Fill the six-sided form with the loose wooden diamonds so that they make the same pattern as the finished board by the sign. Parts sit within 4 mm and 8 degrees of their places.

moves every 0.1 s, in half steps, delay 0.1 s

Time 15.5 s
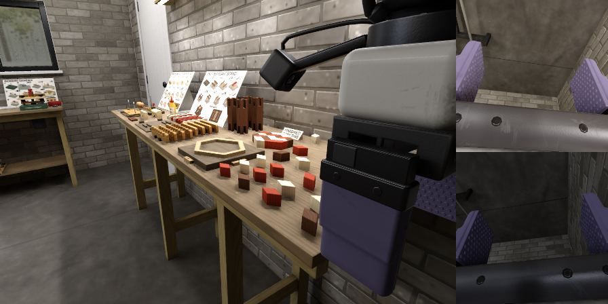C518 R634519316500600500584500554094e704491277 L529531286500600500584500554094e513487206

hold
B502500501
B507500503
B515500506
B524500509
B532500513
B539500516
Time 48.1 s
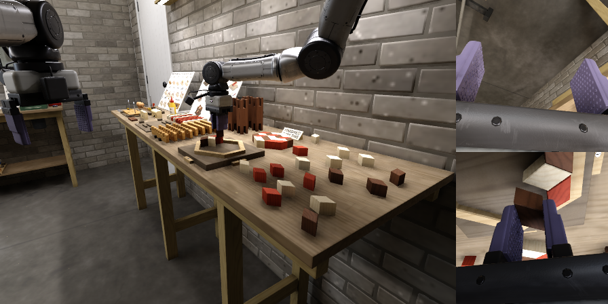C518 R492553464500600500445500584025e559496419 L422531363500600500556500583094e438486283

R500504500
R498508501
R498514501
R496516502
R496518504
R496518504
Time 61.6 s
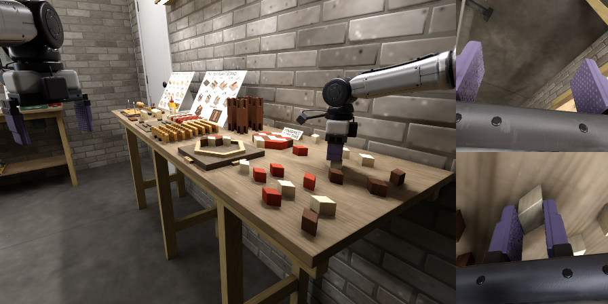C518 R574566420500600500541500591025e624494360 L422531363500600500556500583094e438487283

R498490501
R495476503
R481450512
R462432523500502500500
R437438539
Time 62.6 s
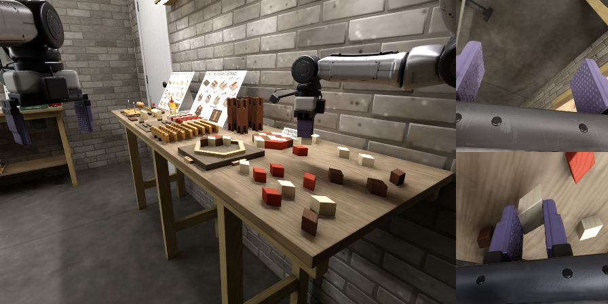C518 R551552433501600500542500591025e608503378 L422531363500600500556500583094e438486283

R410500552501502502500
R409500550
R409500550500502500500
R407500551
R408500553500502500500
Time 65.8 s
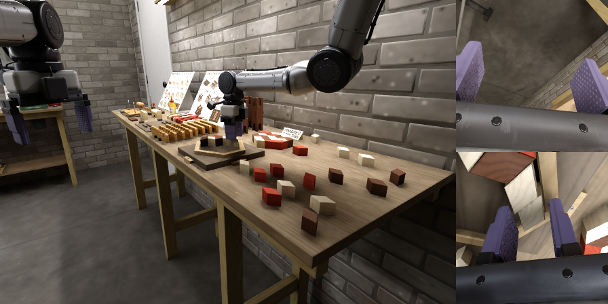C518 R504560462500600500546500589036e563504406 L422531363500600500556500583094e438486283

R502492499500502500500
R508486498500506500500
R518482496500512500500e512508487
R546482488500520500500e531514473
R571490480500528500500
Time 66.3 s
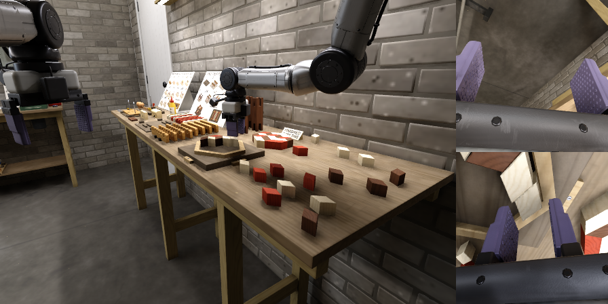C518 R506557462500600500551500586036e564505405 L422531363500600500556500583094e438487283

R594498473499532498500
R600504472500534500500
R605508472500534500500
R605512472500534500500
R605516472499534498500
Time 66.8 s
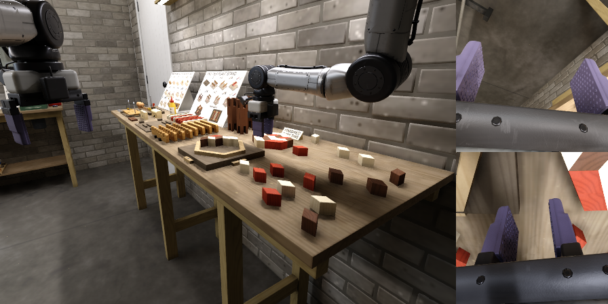C518 R533557454500600500575500566036e584509389 L422531363500600500556500583094e438487283

R603518473500532500500
R597518474500532500500
R587516477500532500500
R559510484500526500500
R534506492499516498500
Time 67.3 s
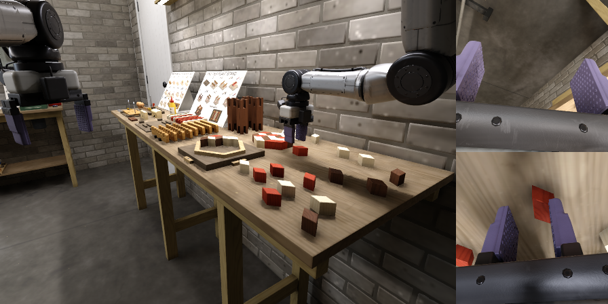C518 R556561447500600500591500543036e596508376 L422531363500600500556500583094e438487283

R511502499500508500500
hold
hold
hold
R500508500
R499514498
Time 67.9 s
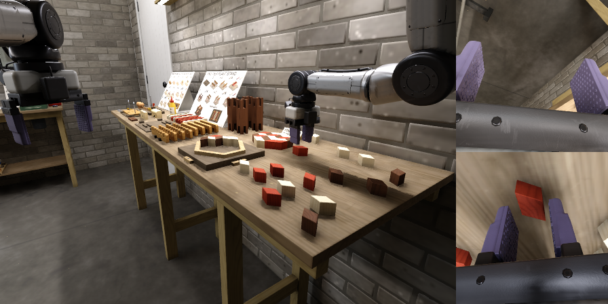C518 R557562447500600500592500539036e596508375 L422531363500600500556500583094e438487283

R499520498
R499520498
R500516500
R500510500
hold
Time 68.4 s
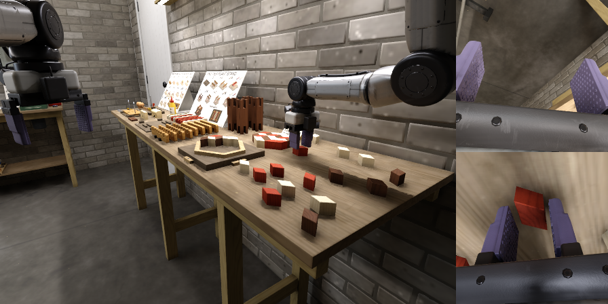C518 R557566447500600500592500539036e596508375 L422531363500600500556500583094e438487283

hold
R500498500500500500464
hold
hold
hold
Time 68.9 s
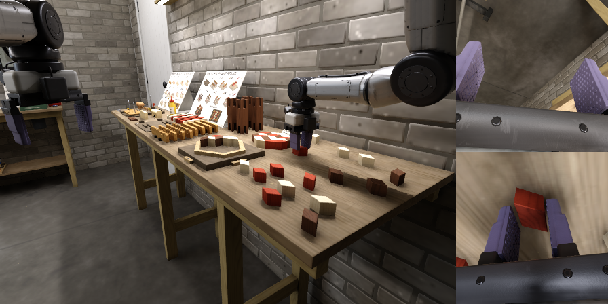C518 R557566447500600500592500539025e596508375 L422531363500600500556500583094e438487283

hold
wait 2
R500490500500498500500
R494476501500496500500
R476450505500488500500
R453432508500480500500
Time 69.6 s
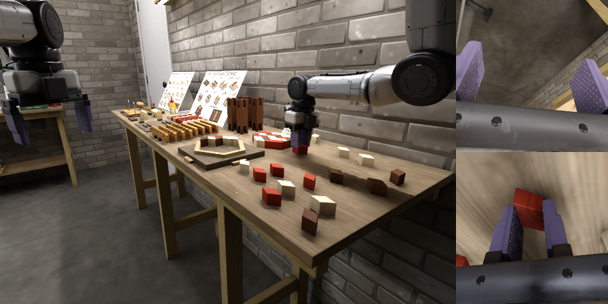C518 R557563447500600500591500541025e596508376 L422531363500600500556500583094e438487283

R424438513500474500500
R403460517499470498500
R393482518497470499500e435506553
R391494519498470501500
R388502518501470502500
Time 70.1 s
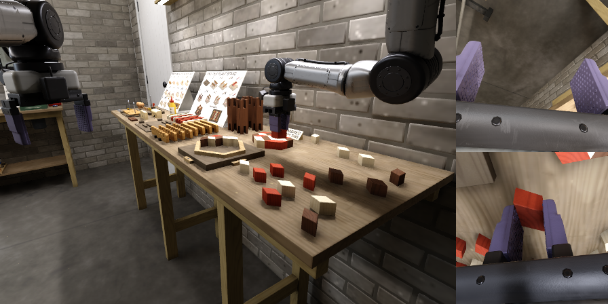C518 R535552451500600500579500562025e584509389 L422531363500600500556500583094e438487283

R389502520501468502500
R389502520500468500500
R391500519500470500500
R396500516500470500500
R411500513501470502500
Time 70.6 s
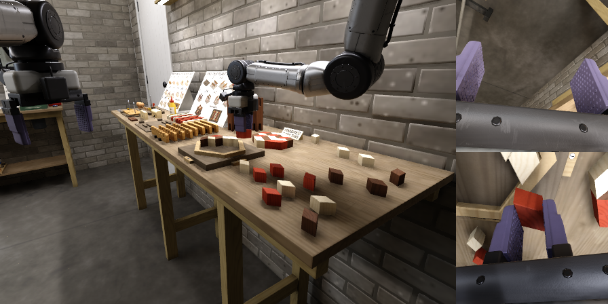C518 R507552456500600500559500581025e564506402 L422531363500600500556500583094e438487283

R438502511501476502500
R465502506500484500500
hold
hold
hold
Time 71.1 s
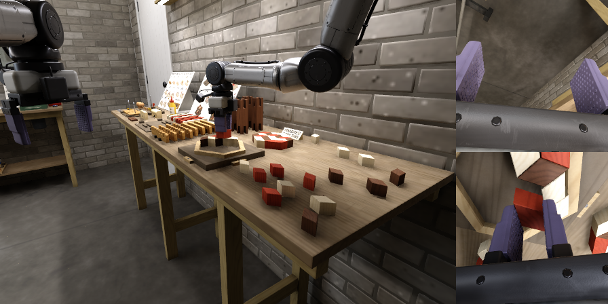C518 R495553458500600500545500589025e557504406 L422531363500600500556500583094e438487283

R500498500
R500500500
R499506498
R498512496
R497516499
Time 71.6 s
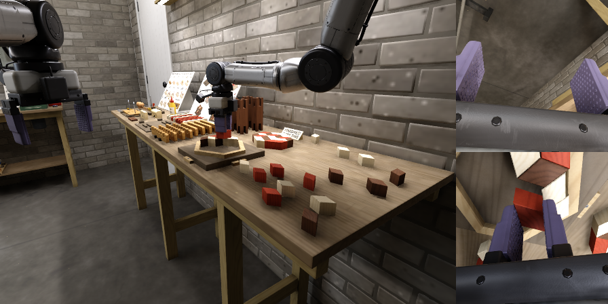C518 R495554458500600500546500589025e557504406 L422531363500600500556500583094e438487283

R498518505
R497518508
R497518508
R498516505
R499514503
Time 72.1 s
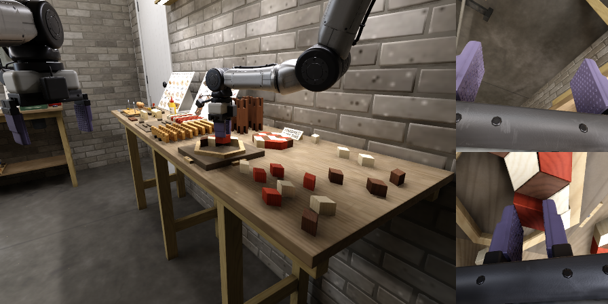C518 R494558460500600500546500589025e556503406 L422531363500600500556500583094e438487283

R498510501
R498508501500500500514
R500504500501500502512
hold
R502500499500500500500
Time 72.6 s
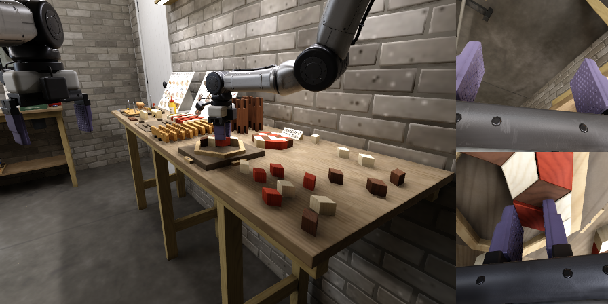C518 R494560460500600500546500589025e556503406 L422531363500600500556500583094e438487283

hold
hold
hold
R500494500
R503488496500504500500
R513474485500514500500
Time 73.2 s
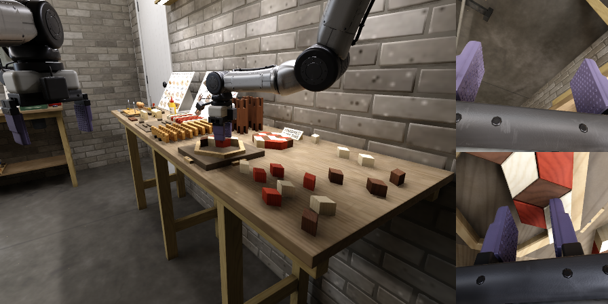C518 R494559460500600500546500589037e556503406 L422531363500600500556500583094e438487283

R524468468500526500500
R538472447500534500500
R550482430500536500500
R557492422500538500500e547530416
R556498420500538500500
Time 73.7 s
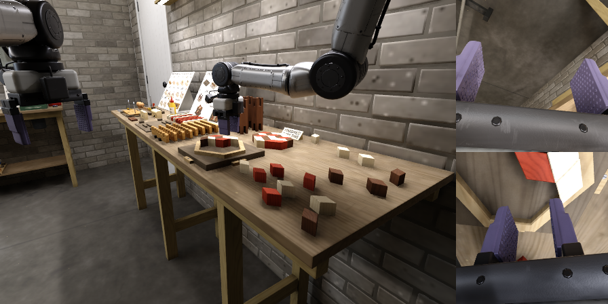C518 R503553448500600501566500575037e566509392 L422531363500600500556500583094e438487283

R556504420497540499500
R557508422499540498500
R557514422500538500500
R556520420500538500500
R557524422499538498500
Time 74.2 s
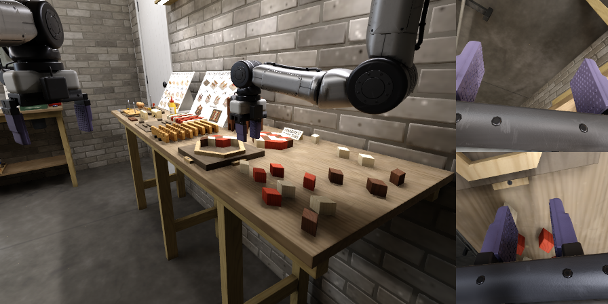C518 R517555427500600500588500548037e577513368 L422531363500600500556500583094e438487283

R555526423500538500500
R553526427500538500500
R547524434500536500500
R532516457500528500500
R517510476500520500500
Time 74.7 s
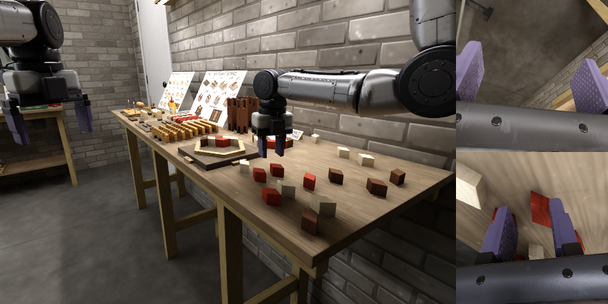C518 R529560410500600500598500519037e583510349 L422531363500600500556500583094e438487283

R507504492
hold
hold
hold
R498506501
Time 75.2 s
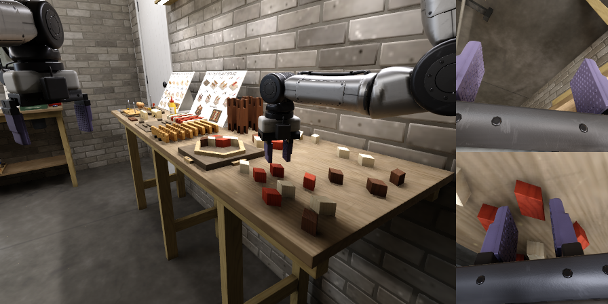C518 R531562407500600500599500510037e583509344 L422531363500600500556500583094e438487283

R500514500
R500520500
R500520500
R500514500
R498508501
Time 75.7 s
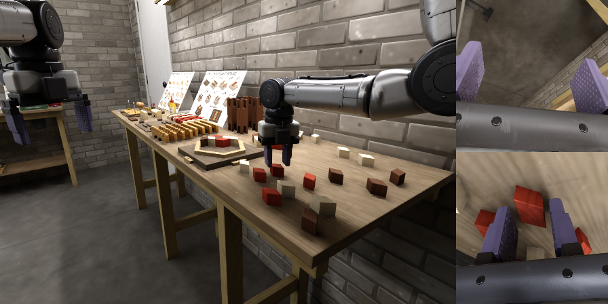C518 R531566407500600500599500511037e583509344 L422531363500600500556500583094e438487283

R500504500
hold
hold
R500500500500500500464
hold
hold
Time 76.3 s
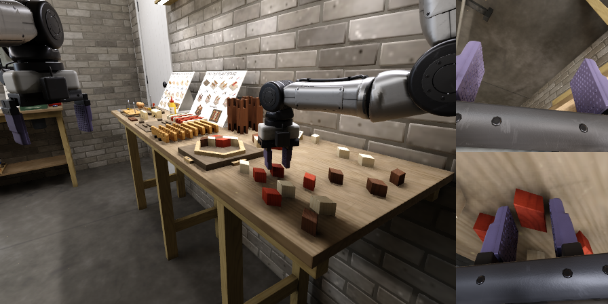C518 R531566407500600500599500511037e583509344 L422531363500600500556500583094e438487283

hold
hold
hold
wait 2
R500494500
R498484501
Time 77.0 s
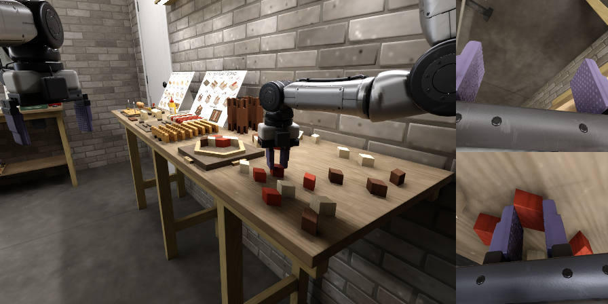C518 R531566407500600500599500511025e583509344 L422531363500600500556500583094e438487283

R491464509500492500500
R476438523500480500500
R459432543500470500500
R441448561500464500500
R428472572499462498500
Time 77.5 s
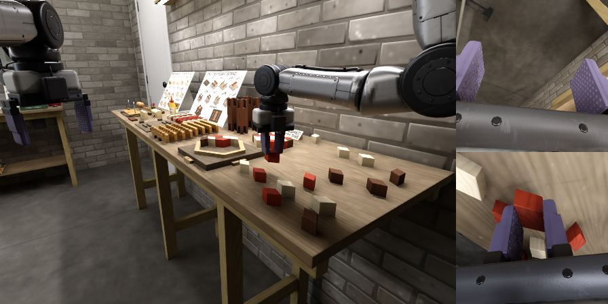C518 R526554413500600501597500526025e580512355 L422531363500600500556500583094e438487283

R426488575499462498500
R426498575500462500500
R425500573501462502500
R423500574501462502500
R425500573500462500500
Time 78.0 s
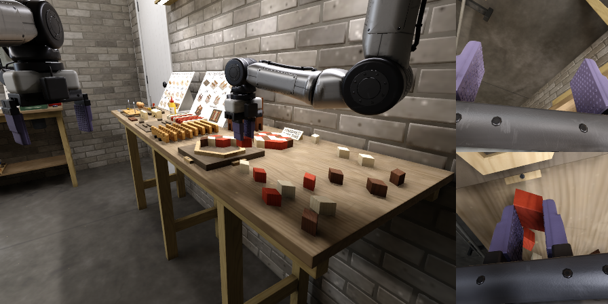C518 R507552432500600500583500556025e566512381 L422531363500600500556500583094e438487283

R426500575500462500500
R426500575501462502500
R428502572501462502500
R433502567500462500500
R447500551500466500500
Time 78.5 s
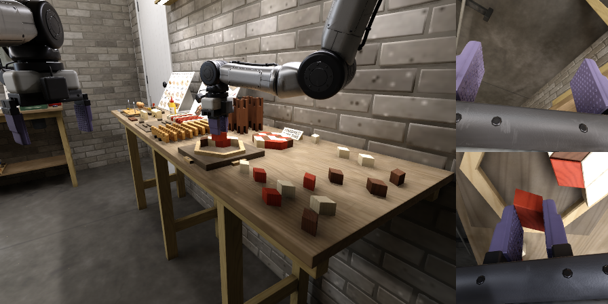C518 R488553452500600500559500581025e550504402 L422531363500600500556500583094e438487283

R467498532501476502500
R487502513501486502500
R496502504
hold
hold
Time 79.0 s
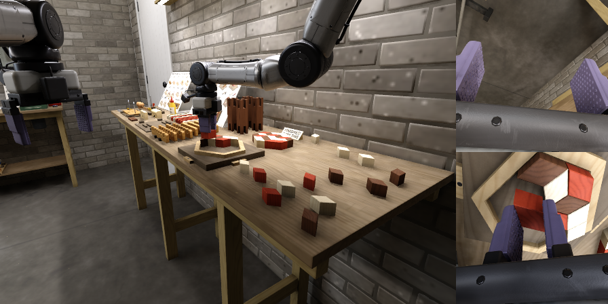C518 R482553458500600500545500589025e546501407 L422531363500600500556500583094e438487283

hold
hold
R499506498
R499512498
R498518501
R497518504
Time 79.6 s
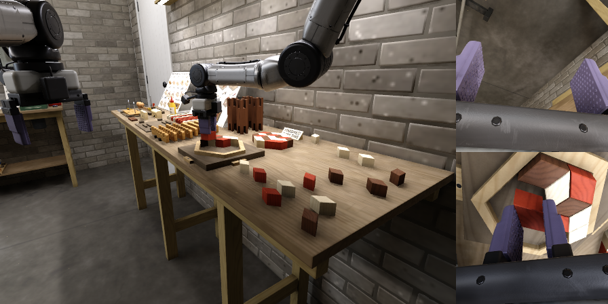C518 R482555458500600500546500589025e546501407 L422531363500600500556500583094e438487283

R496518506
R496518504
R497516504
R498514501
R499510503
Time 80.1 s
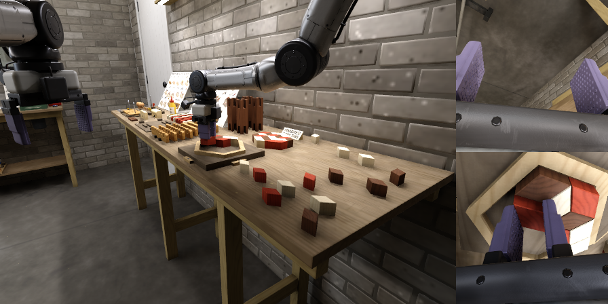C518 R482559459500600500546500589025e544500407 L422531363500600500556500583094e438487283

R498506501500500500515
R498502501500500500511
R500502500
hold
hold
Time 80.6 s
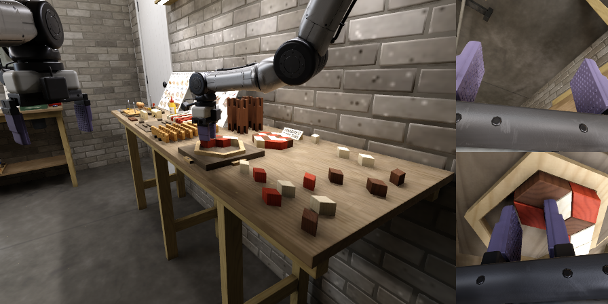C518 R481560459500600500546500589035e543500408 L422531363500600500556500583094e438487283

hold
hold
R500496500
R502492499
R505486493500504500500
R512482483499508498500
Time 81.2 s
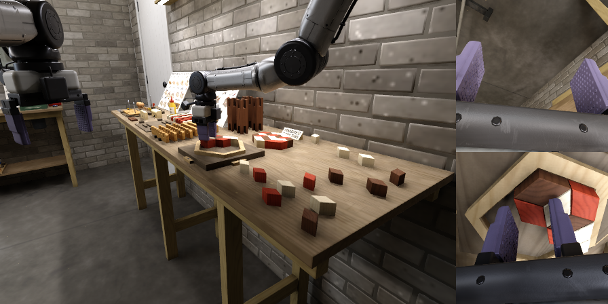C518 R482559459500600500546500589036e544500407 L422531363500600500556500583094e438487283

R526482458500512500500
R544488436500516500500
R558498415498518501500
R562502409500520500500
R564502405499520498500
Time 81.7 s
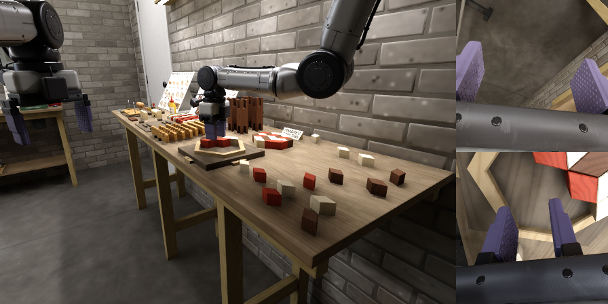C518 R492556442500600500558500581036e558508393 L422531363500600500556500583094e438487283

R566502404499520498500
R567502406500520500500
R566502404500520500500
R566502404497520499500
R564500405499520498500
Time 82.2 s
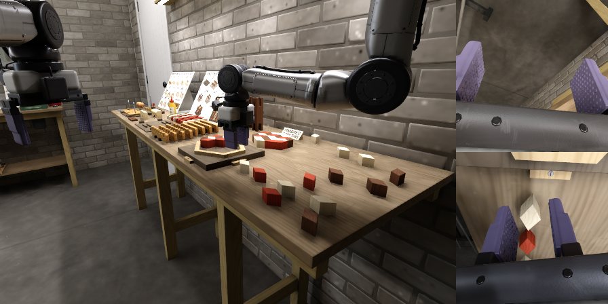C518 R509556417500600500572500570036e576513371 L422531363500600500556500583094e438487283

R565500407500520500500e560490401
R564502405500520500500
R564504405500520500500
R563504406500520500500
R565508407500520500500
